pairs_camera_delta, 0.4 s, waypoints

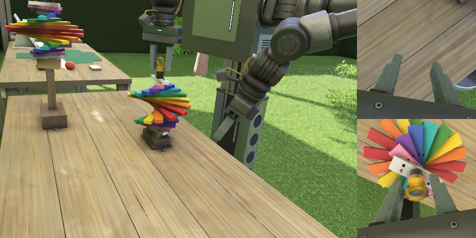R -56 -165 878, -9 93 36, -93 -21 31, 38. L 114 34 760, -47 76 46, 36 -31 88, 42. Base. Camera 427, 9 -93 -36

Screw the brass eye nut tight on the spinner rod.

R: position x=+0 y=+0 z=+0 rotation rx=+4.6 ry=-50.4 rz=-19.9 | L: position x=+0 y=+0 z=+0 | base forward=+0 left=+0 turn_left=+0.0
